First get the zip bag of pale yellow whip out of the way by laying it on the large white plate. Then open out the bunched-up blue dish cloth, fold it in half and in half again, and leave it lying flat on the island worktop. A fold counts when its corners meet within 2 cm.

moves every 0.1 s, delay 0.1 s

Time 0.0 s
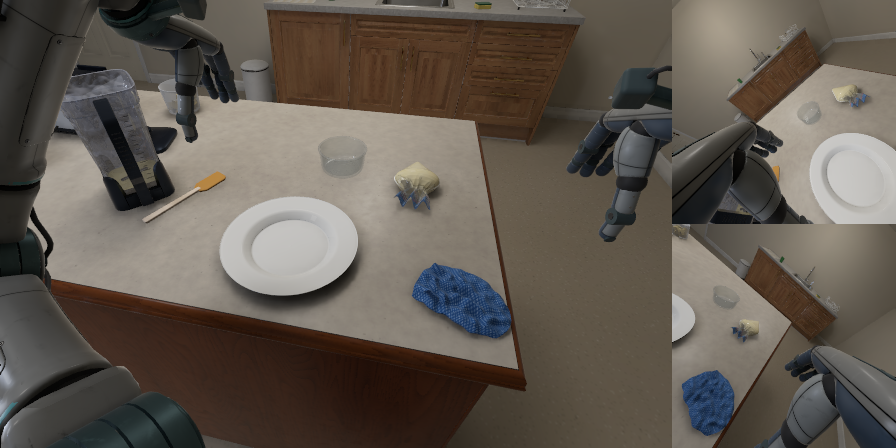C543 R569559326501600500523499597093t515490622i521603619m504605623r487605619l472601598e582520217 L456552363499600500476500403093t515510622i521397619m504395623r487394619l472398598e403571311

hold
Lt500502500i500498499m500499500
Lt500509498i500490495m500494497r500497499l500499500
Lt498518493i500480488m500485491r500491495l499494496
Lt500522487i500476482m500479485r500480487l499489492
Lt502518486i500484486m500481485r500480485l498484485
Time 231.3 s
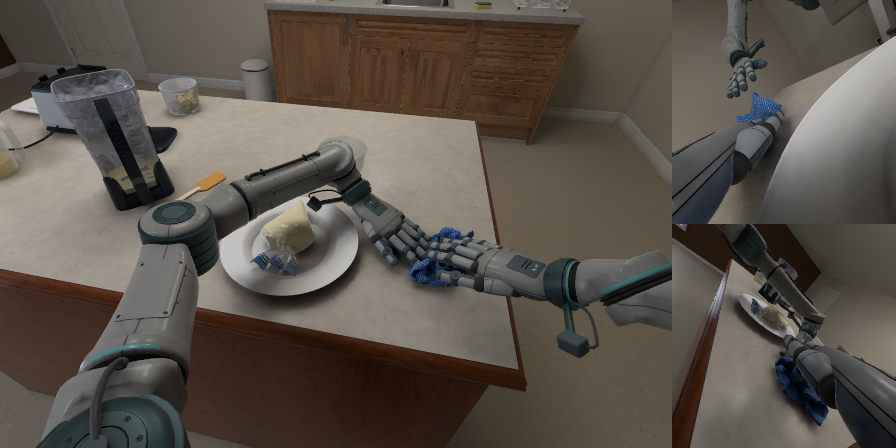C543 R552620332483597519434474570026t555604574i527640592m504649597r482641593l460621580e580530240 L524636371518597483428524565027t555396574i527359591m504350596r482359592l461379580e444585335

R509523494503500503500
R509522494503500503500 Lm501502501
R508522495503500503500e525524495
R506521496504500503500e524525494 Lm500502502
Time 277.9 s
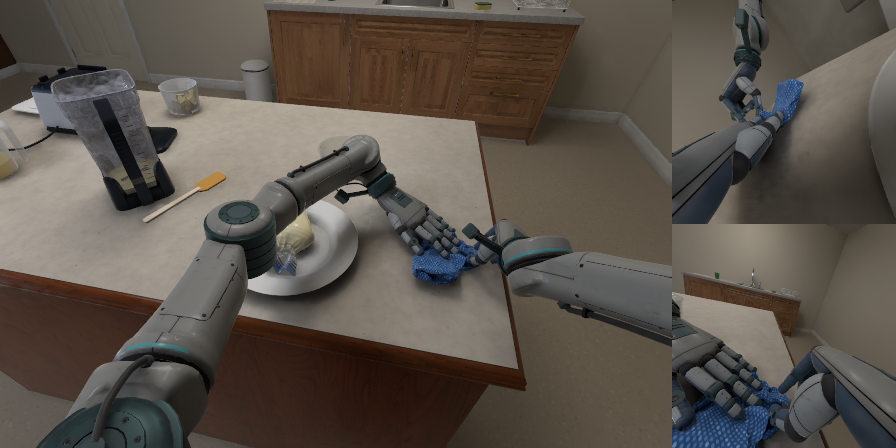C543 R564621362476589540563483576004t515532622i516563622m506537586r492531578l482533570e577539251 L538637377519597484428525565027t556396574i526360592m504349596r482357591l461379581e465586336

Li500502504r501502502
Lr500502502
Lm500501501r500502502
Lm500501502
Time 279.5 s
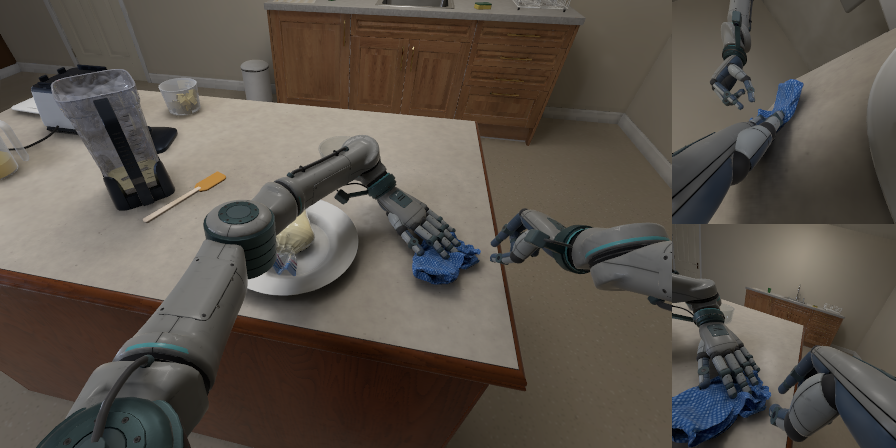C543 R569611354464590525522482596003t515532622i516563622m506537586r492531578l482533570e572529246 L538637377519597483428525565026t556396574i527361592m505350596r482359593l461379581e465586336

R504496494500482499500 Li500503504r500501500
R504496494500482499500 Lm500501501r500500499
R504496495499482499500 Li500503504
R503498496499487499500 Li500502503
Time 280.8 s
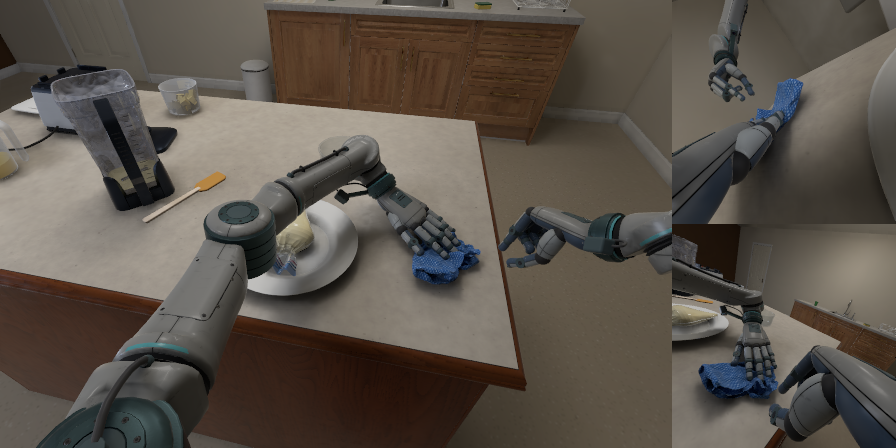C543 R571609349461591511486483597004t519533622i516567623m506537588r492531578l482533570e574533248 L538637377519597483428525565027t556396574i527360592m504350596r482359592l461379581e465586336

Rt543547469i505564474m499591523r491574537l486538532 Li500501501
Rt518554459i506550470m501597491r492600509l480574518
Rt496543466i508525479m500563475r496578488l483574497
Rt488525479i507508492m500526481l490546484
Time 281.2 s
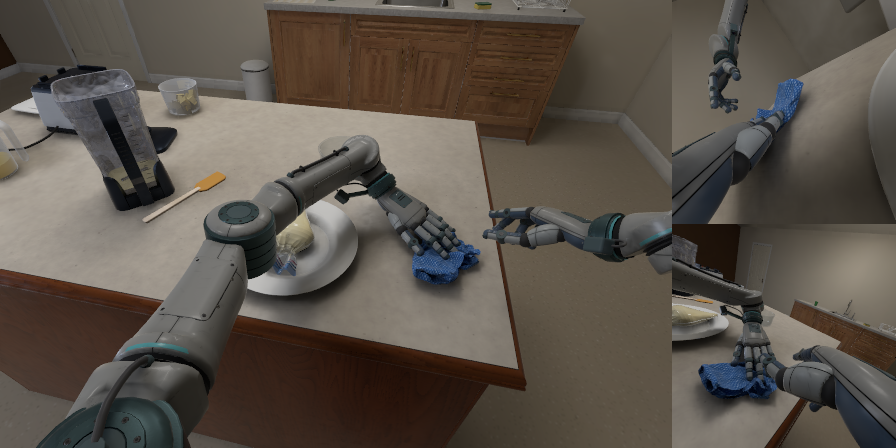C543 R571609349461591511486483597033t569587587i521635598m505634611r483615612l466587602e573533248 L538637377519597483428525565027t556396574i527360592m504350596r482359592l461379581e465586336

Rt490509494i504503497m499509492r500511491l498519484
Rt494503500r500508492l499507492
R500506498503497498500t497501500l499505495 Lm500502503
R500514494507492494500t499500501l500502498e518506492 Li500502501
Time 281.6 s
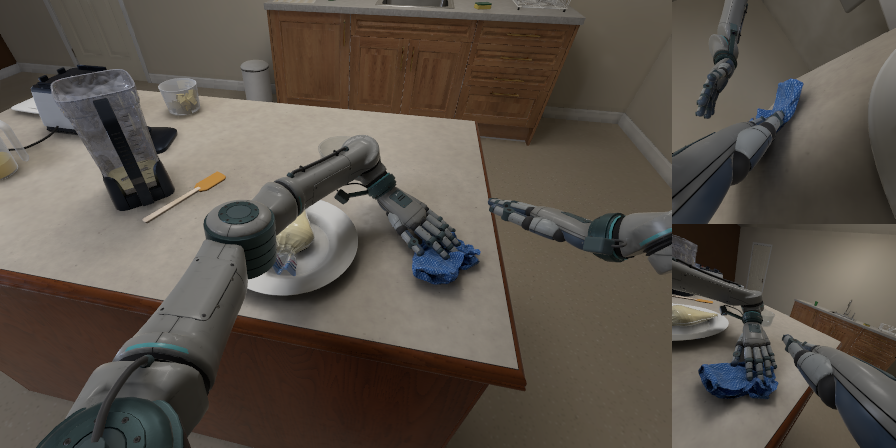C543 R571609349461592511485482597027t556603575i526640592m504650597r483639596l461619583e575533248 L538637377519597483428525565027t556396574i527360592m504350596r482359592l461379581e465586336

R501519491509490491500m500501499l500501499e523508490
R502521490510489490500t499501499r500501498
R501521490510489490500t501500499 Li500502502
R500521490510489491500t501500499e517510493 Li500501502
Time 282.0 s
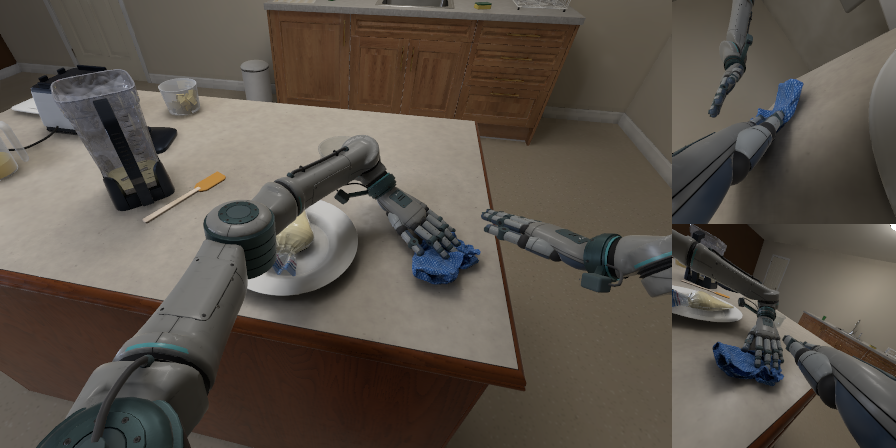C543 R572617346472594519467472590027t556604575i526640592m504650596r483642592l460620581e584537243 L538637377519597483428525565026t556396574i527361592m504350597r482359592l461379581e465586336

R500522491510489492500t500500499
R501525492509490492500
R500529494507493495500
R499532499505497499500
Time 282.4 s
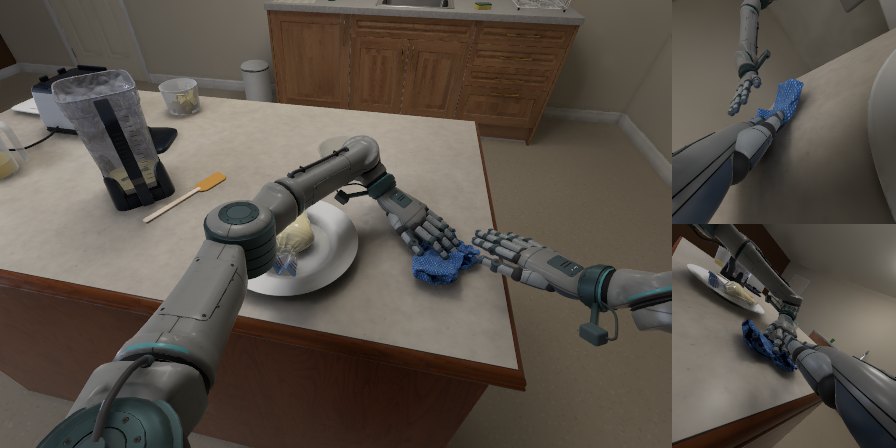C543 R573628342480594528450465579027t556604574i526640592m504651596r483642592l460620581e592545241 L538637377519597483428525565026t556396574i527360592m504350597r482359592l461379581e465586336

R499530501503500501500
R499524502502500502500
R499514501502500501500
R500506500
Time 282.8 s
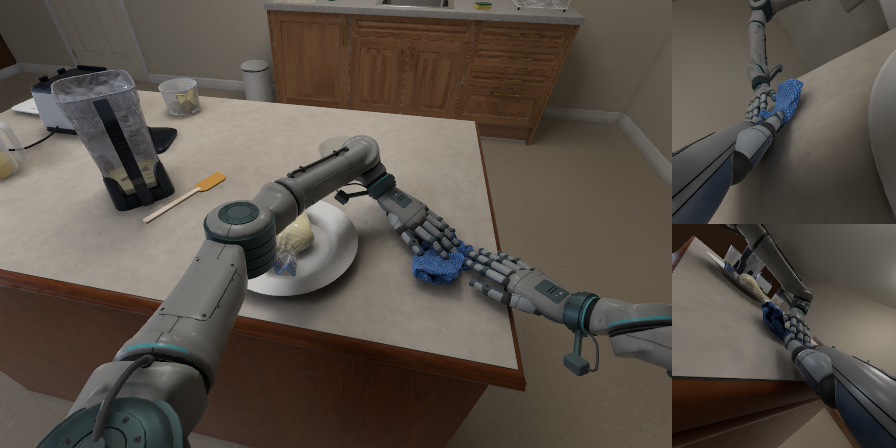C543 R572639342478592532449461577027t556604574i526640592m504651596r483642592l460620581e596554242 L538637377519597483428525565026t556396574i527360592m505350597r482359592l461379581e465586335

Li500501501
hold
hold
R500501501
R500503501
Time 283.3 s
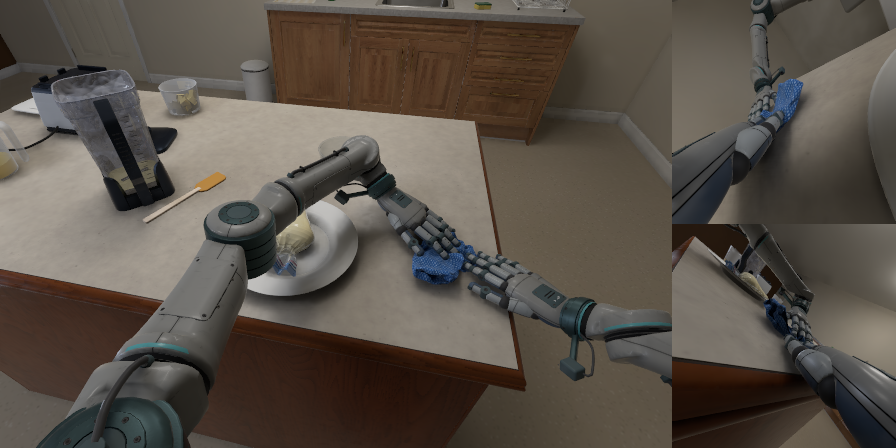C543 R572640342479592533450461577027t556604574i526641592m504651596r483642592l460620581e597555242 L538637377519597483428525565026t556396574i527360592m504350597r482359592l461379581e465586336

R500504500
hold
R500499500
R500495501m500499501e500497498 Li500500501
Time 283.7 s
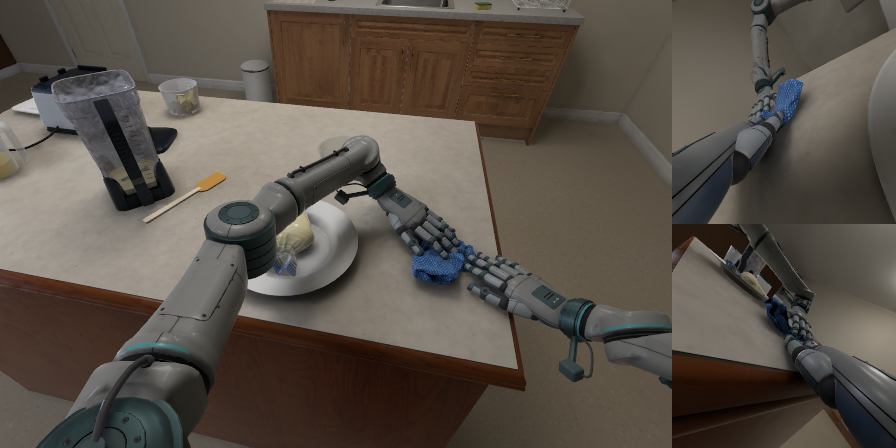C543 R572640342478592533450460577028t556604574i526641591m504651595r483642592l460620581e597555242 L538637377519597483428525565026t556396574i527360592m504350597r482359592l461379581e465586336

R500488501m500499501
R500480500m500499501
R498474499 Lm499503503
R495471498 Li500501501
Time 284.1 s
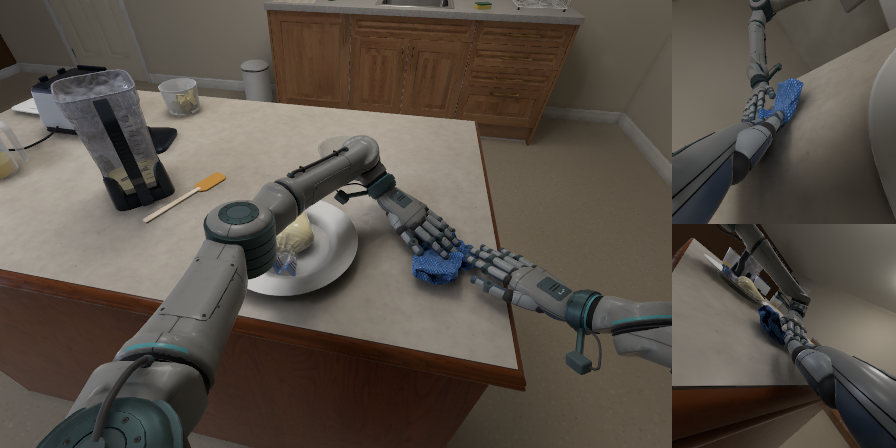C543 R571632342479592533450461577027t556604574i526641592m504650597r483642592l460620581e595549240 L538637377519597483428525565027t556396574i527359592m504350597r482359592l461379581e465586336

R488475495499498500500 Li499500500
R479485492499497500500e496486493
R473491489499497500500 Lm500502503
R471493487499497500500 Li501500500
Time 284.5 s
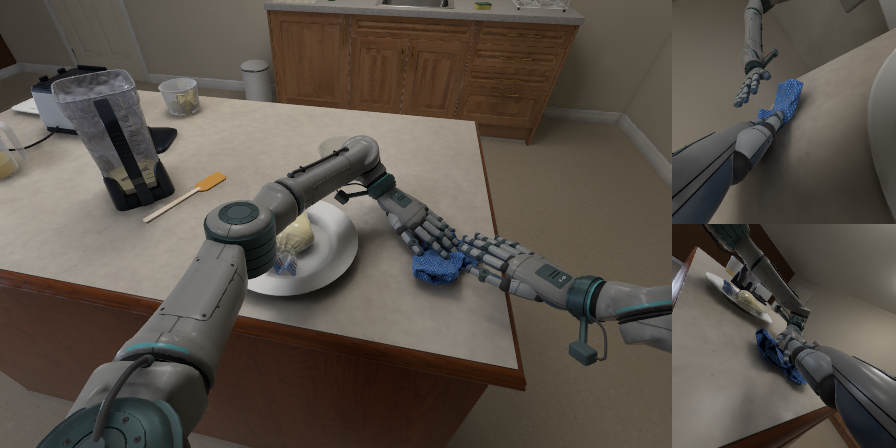C543 R563625339478592531447461576027t556604574i526641592m504650597r483642592l460620581e593542237 L538637377519597483428525565027t556396574i526359591m504350596r482359592l461379581e465586336

R471494488500496500500
R471497488500496500500
R476507491500497500500 Li500501501
R482519495501498501500e514522500
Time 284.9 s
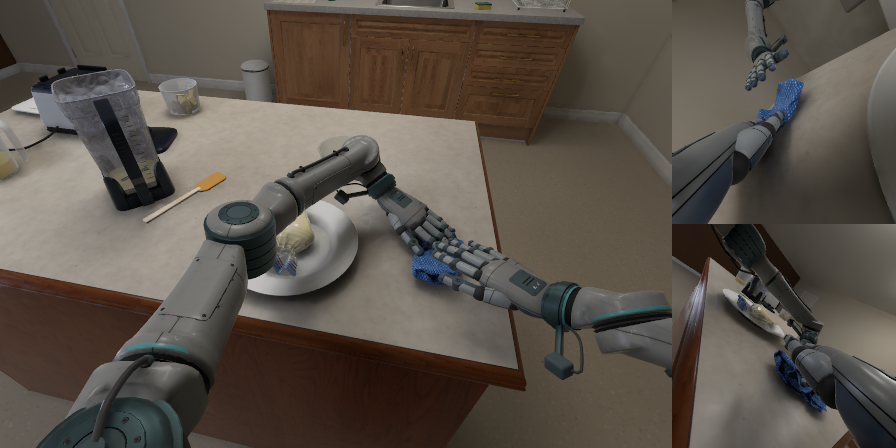C543 R551624334477592530443462573027t556604574i526641592m504650597r483642592l460620581e594540235 L538637377519597483428525565027t556396574i527359591m504350597r482359592l461379581e465586336

R489528497502499502500 Li500502502
R495532499502500502500
R498529500 Lm500503504
R499524501501500501500
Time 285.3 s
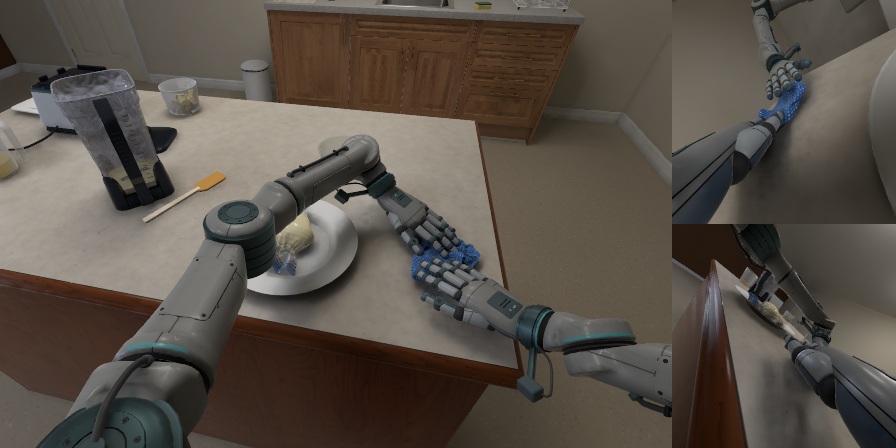C543 R547636333475591532444459572027t556604574i526641592m504650597r483642592l460620581e600555236 L538636377519597483428525565027t556396574i527360592m504350597r482359592l461379581e464586336

R499515501
Lm500502502
R501502500
Rm500499501 Lm500501501
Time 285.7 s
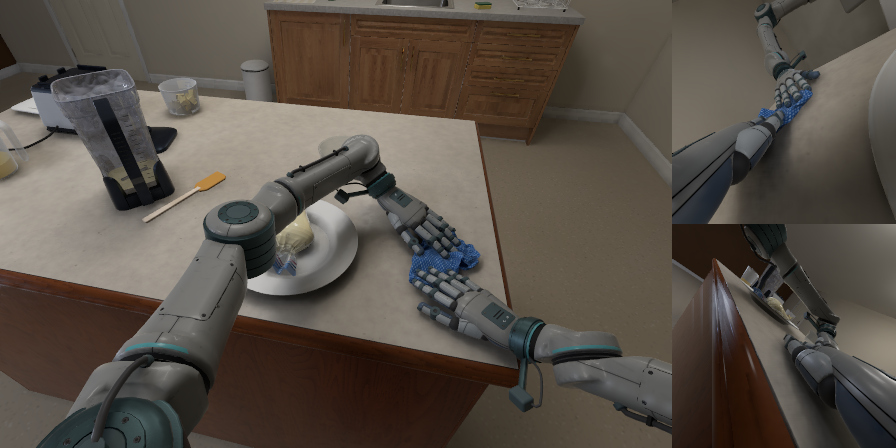C543 R547640333474591533444458571027t556604574i526641592m504650596r483643591l460620581e602559237 L538636377519597483428525565027t556396574i527360592m504350597r482359592l461379581e465586336

hold
L500501500
R500501500 L500492500
R500503500m500499502r499499500 L498482502
Rr499499501 L492480506500500500500m500500499
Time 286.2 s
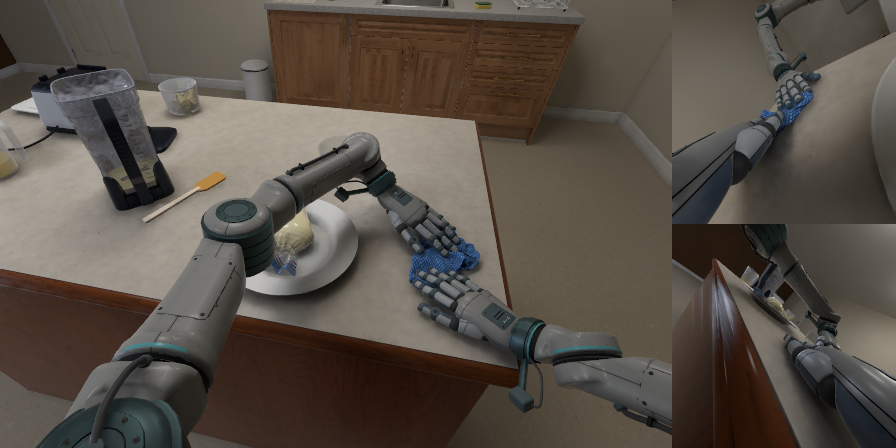C543 R547641333474591533444458571027t556604574i526641592m504651596r483643591l460620581e602559236 L538633377518597484428524565026t556396574i527361593m504351598r482359592l461379581e464584336

Rr500497502 L485487509498500498500i500499499m500498498
R500501501500500500500 L485502509
Rm500499501r500498502 L489516507499500499500
Rm500499501 L495520504
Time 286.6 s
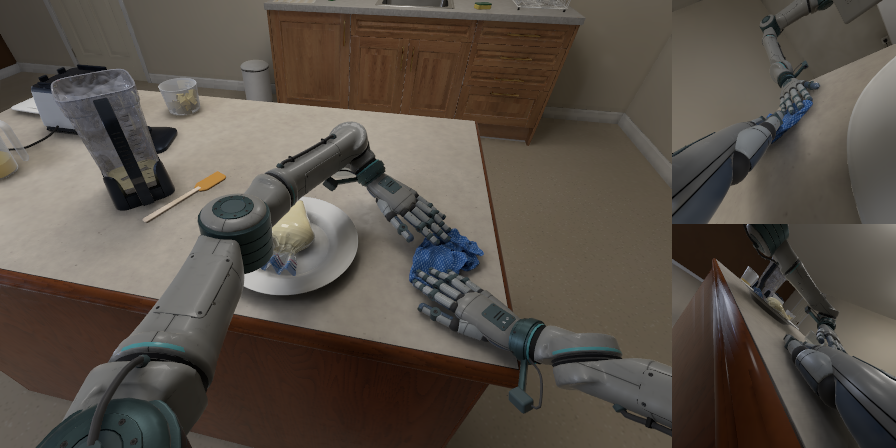C543 R547641333474590534444457571027t556604574i526641592m504651596r482641592l460620581e602560236 L532632381521596482428527564027t556396574i527360592m504349596r482359592l461379581e464585336

Rr500498503 L498518501
Rm500498502 L500510500
Rm500497503
Lr500500501
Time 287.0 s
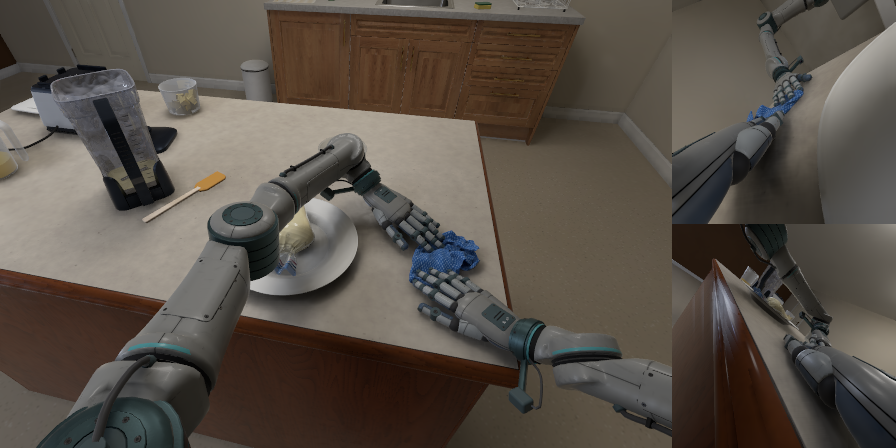C543 R547641333474590534444457571027t556604574i526641592m504650596r482641592l460620581e602560236 L532637381521596482428528564027t556396574i527360592m504349595r482359592l461379581e466587335

R500502500
Lm500501501
L500501501
L500496501m500502501
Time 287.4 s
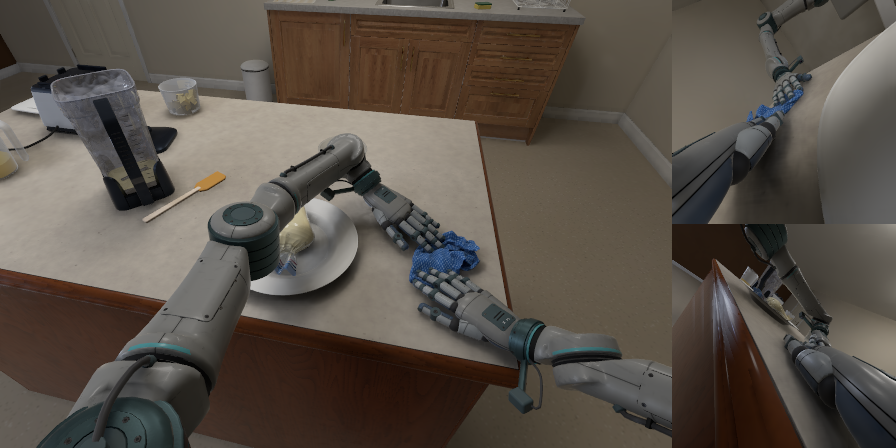C543 R547641333474590534444457571027t556604574i526641592m504650596r482641593l460620581e602560236 L531637381521596482428528564027t556396574i527360592m504349596r482358592l461379581e466587335

L500485500m500502502
L503477499500500500500m500501501r500500499
Rr500499503 L508477496
Rm500498503 L515484492499500499500m500499500r500500499
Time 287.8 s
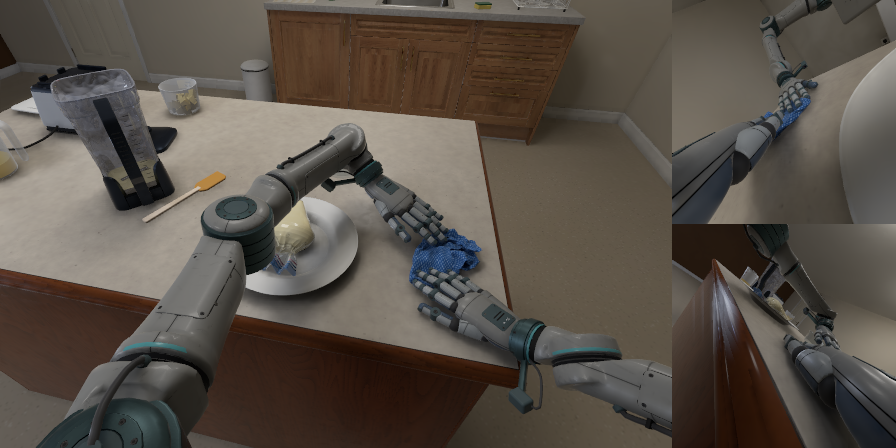C543 R547641333473590534444457571027t556604574i526641592m504650596r482641593l460620581e602560236 L533629380521596482428527564026t556396574i527360592m504351597r482358592l461379581e464583336

L521492489r500500501
L524500488498500498500r500500501e506505499
L523506489
L517513491499500499500m500499499
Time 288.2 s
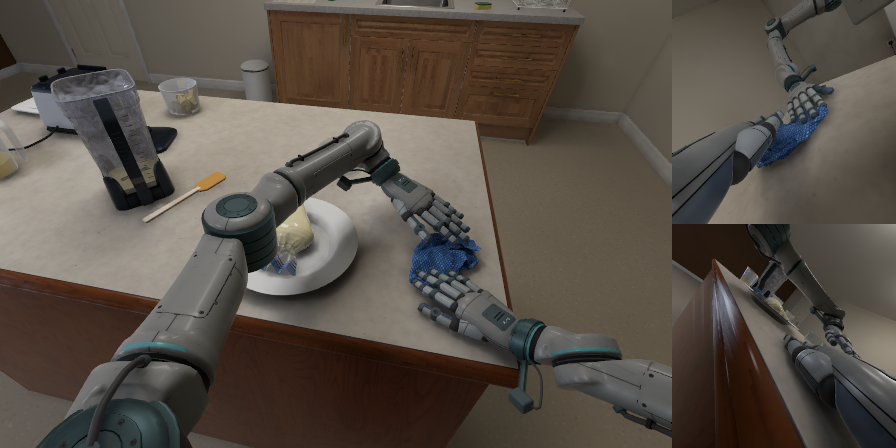C543 R547641333473590534444457571027t556604574i526641592m505650597r482642593l460620581e602560236 L542628375522595480429530564027t556396574i527360592m504350597r482358593l461379581e466584336

Rm500497503 L509520495499500498500r500500499
Rr501499501 L503524499r500501500
L501521500r500501500
L501515500r500500501
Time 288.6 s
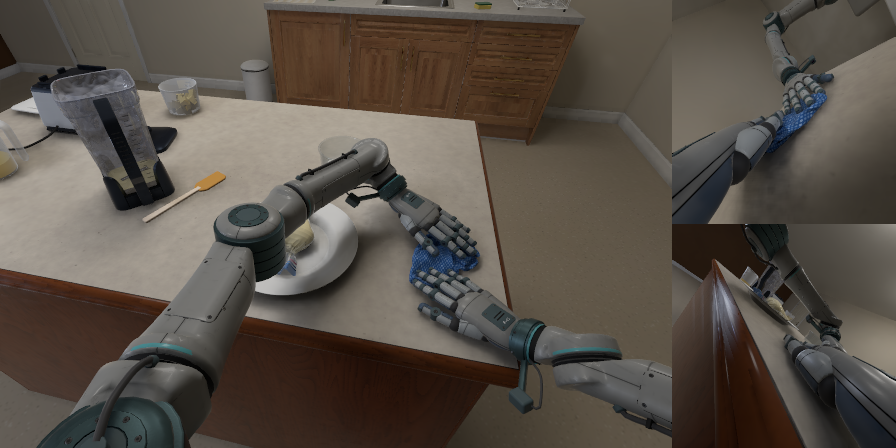C543 R547641333473590534444457571027t556604574i526641592m505650597r483642593l460620581e602560236 L545637373524595479430532563027t556396574i527360592m504349596r482359593l461379581e469588335

Rr500499501 L500506500
Rm499498503 L500503500500500500500
Rr500499500
Rr500499500 Li500502502r500500499
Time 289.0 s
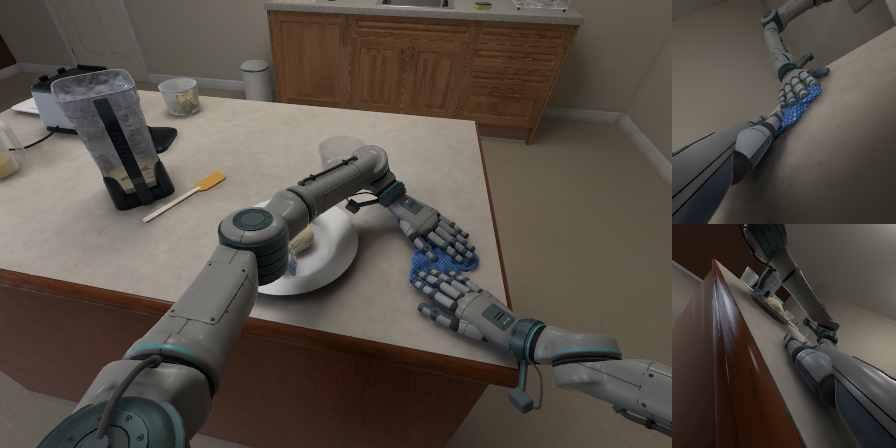C543 R547641333473590534444457571027t556604574i526641592m504650597r482642593l460620581e602560236 L545638373525594478430533563028t556396574i527359591m504349596r482358593l461379581e469589335

Lr500501500
Lt499500501i500502503r500500499
Rm500497503 Lm500501500r500501500
Rr500499501 Li500502503
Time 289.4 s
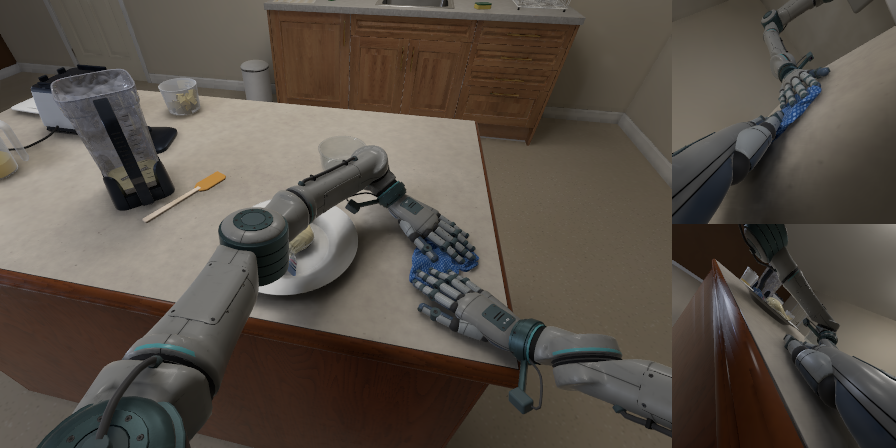C543 R547641333473590534444457571027t556604574i526641592m504650597r482641592l460620581e602560236 L545638373525594478430533563027t555396574i527359591m504349596r482359592l461379581e469589335

Rr500498502 Lm500502501r500500501
Rm500496504 L500501501i500503503m500501501r500500501
Rr500499502 Lm500501502
Lm500500501
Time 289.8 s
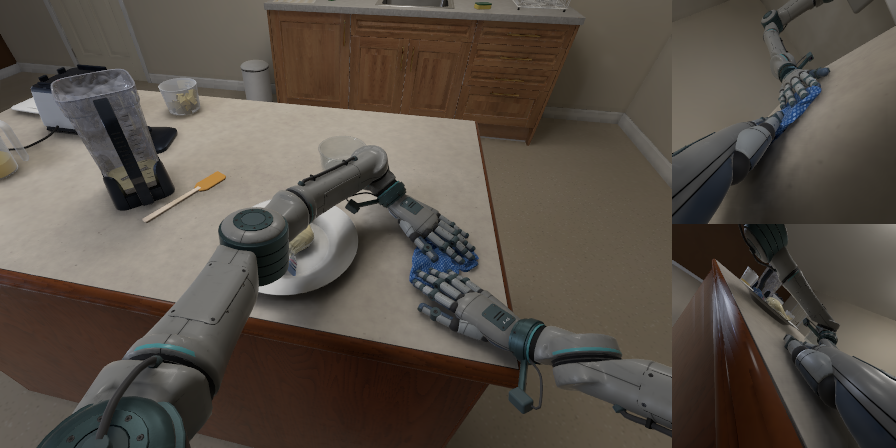C543 R547641333473590534444457571027t556604574i526641592m504650597r482641592l460620581e602560236 L545638373525594478430533563026t555396575i527360592m504350596r482359593l461379581e469589335

Li499502502
R500499500m500497504 L500499501t501500500
R500492500 L500492501
R500485500 L500484501
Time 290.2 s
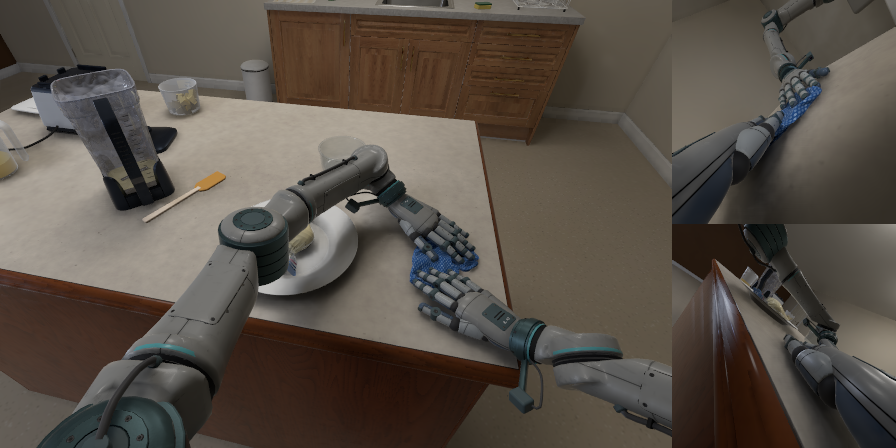C543 R547639333474590534444457571026t556604574i526641592m504648599r482641594l460620581e602558236 L545637373524595478430533563026t556396575i526361593m504350597r482359593l461379581e468588335

R499481500m500501500r500501499 L500481500i500499500
R501481499m500502497 L500480500
R504481497499501500500m500502497 L500477501500500501500i500499499
R511482492498503499500e499482487 L499474504501499502500
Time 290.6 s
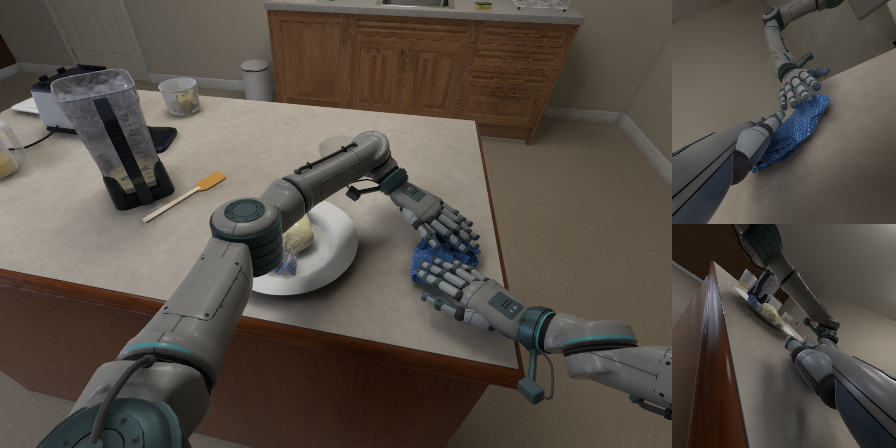C543 R548631333474591533444458572026t556604574i526641592m504649598r482641593l460620581e599550234 L545628374524595479429532563026t556396575i526360593m504350597r482359593l461379581e467584335

R522485485498505498500m500501498e503481477 L498469508503498504500i500499499
R531488478497507498500m500500499e502479473 L497465511505497506500
R534490475496508498500 L497464512505497507500
R535491475496508498500 L497464513505497507500
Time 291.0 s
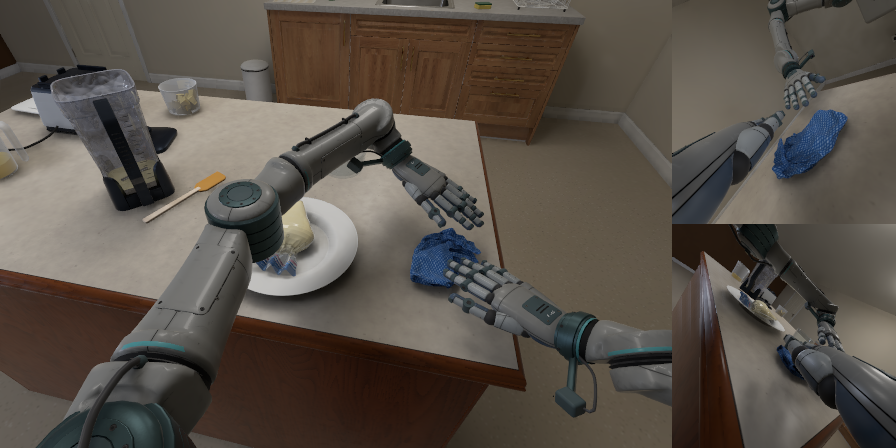C543 R560626324480593532451462579026t556604574i526641592m504649597r482642593l460620581e600542223 L543613379517598486425522562027t556396575i526359592m504350597r482359593l461379581e469575335

R534492476496507498500 L497466513505497507500
R531493478496507498500 L497468512505498506500
R526494482497506498500 L498475509504498505500
R518496487498504498500e494490489 L499484505503498504500e529491489
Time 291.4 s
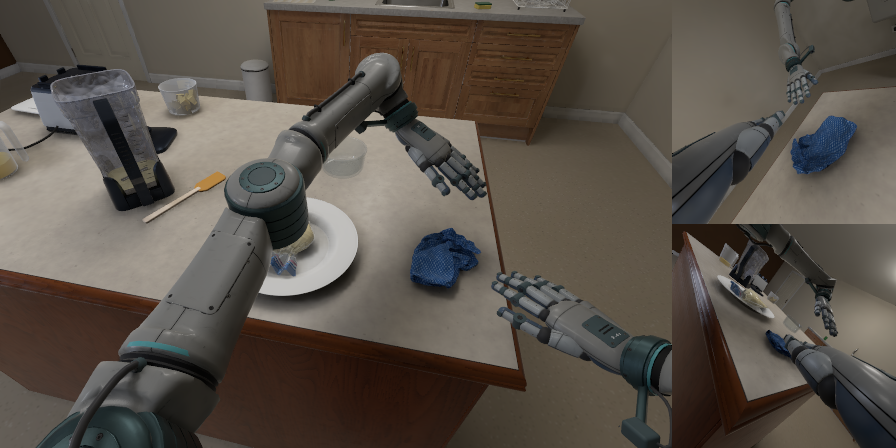C543 R574622314485594529459467585026t556604574i526641592m504649597r482642593l460620581e597533213 L542600384509599493421511560027t556396575i526359592m504350597r482359593l461379581e479568332

R509498494e497495495 L499492503e520496492
Re498498500
R500501501
hold
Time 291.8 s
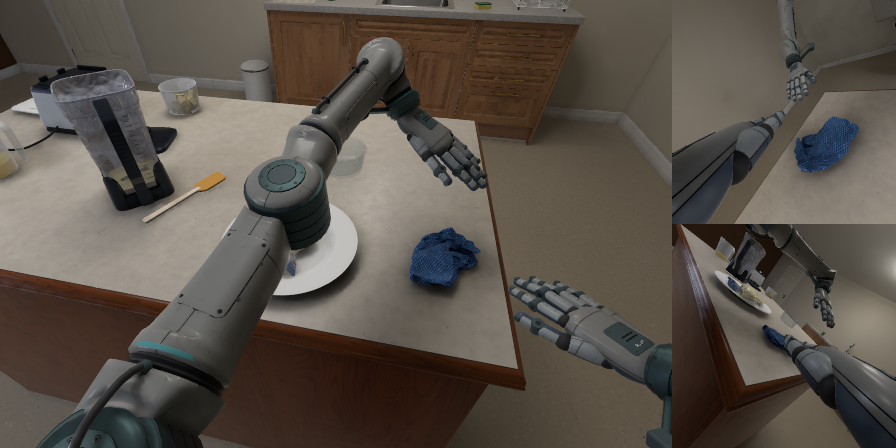C543 R576622312487595529460468586026t556604574i526641592m504649597r482642593l460620581e597532211 L541598385507600495420509560027t556396575i526359592m504350597r482359593l461379581e483566331

hold
hold
Li500500499
Lt508504501i500503503m500501501
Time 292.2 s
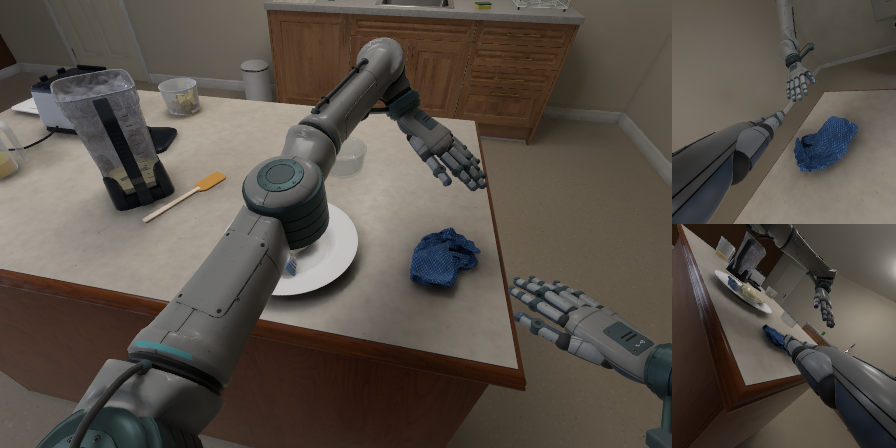C543 R576622312487595529460469586026t556604574i526641592m504649597r482642593l460620581e596532212 L541597385507600495420508560027t556396575i526359592m504350597r482359593l461379581e483566331

Lt520524514i498512513m500509509r501503504l500501501
Lt518552532i496521519m500524519r502512513l502505506
Lt492577543i496528520m500534521r504523519l506511512
Lt448587535m500532516r504530521l509516515
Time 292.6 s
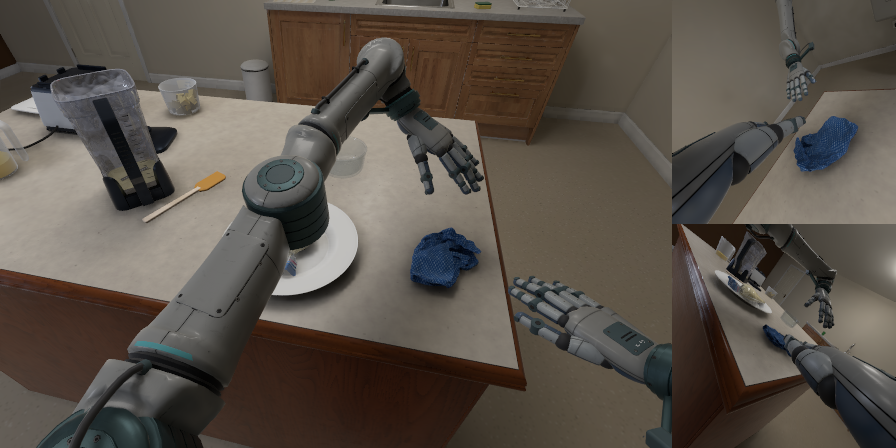C543 R576622312487595528460469586026t556604574i526641592m504649597r482642593l460620581e596532211 L542598385507600495420509560053t575444605i523380611m504373615r484371605l463384587e483566331

Lt442561518m500520507l508511510
Lt459536502i499507503m500511503r501513506
Lt485514497i499507503r501506502l502504503
R499500501 L501500500t495507498i499506503
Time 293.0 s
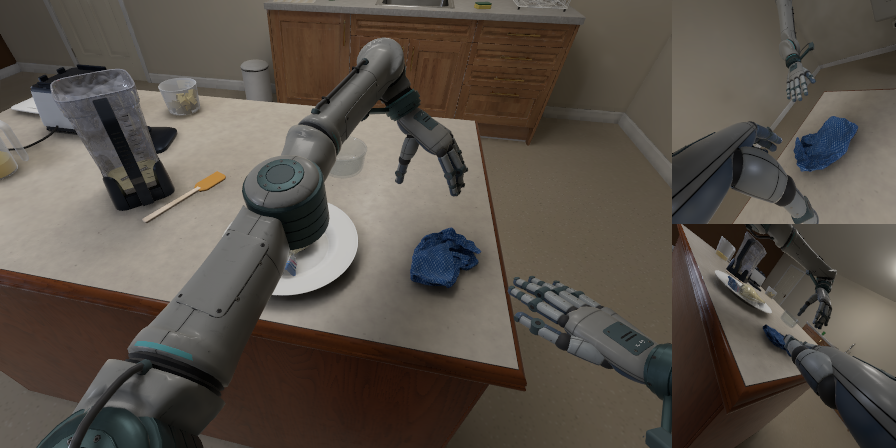C543 R576622312487595528460469586026t556604574i526641592m504649597r482642593l460620581e596532211 L542598385507600495420509560093t518506624i521394618m504394623r487394619l470396597e483566331

R489500507499504500500 L506499499503500501500t497504498i500503501
R477499514498508500500 L512500497508501502500i500500501
R468499519498511499500 L514501496511501502500
R463499521499513499500e523536508 L515502494512500502500
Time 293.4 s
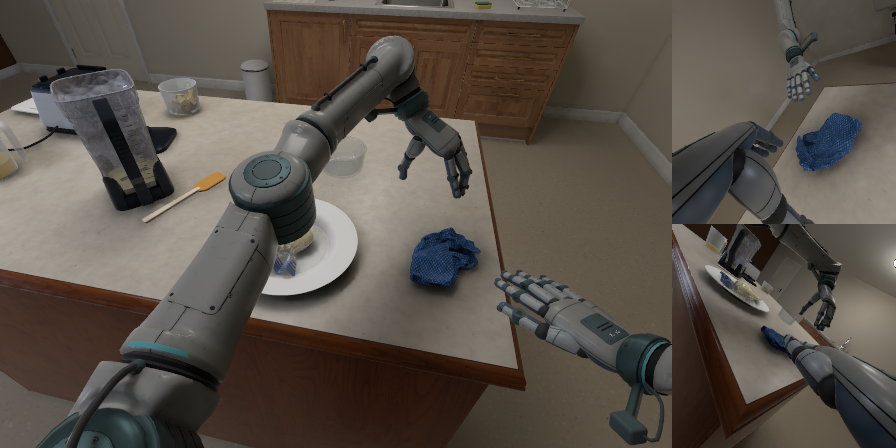C543 R567622318490596527469471590026t556604574i526641592m504649597r482642593l460620581e599536214 L546598384504600505421501561093t515510622i521397619m504395623r488395619l471398598e477565333

R465498521499513499500e519537516 L517502494512500502500
R466497522499513500500 L518501494512501502500
R464497523499513500500 L518502494512501502500
R463498524500513499500 L516503494512500502500
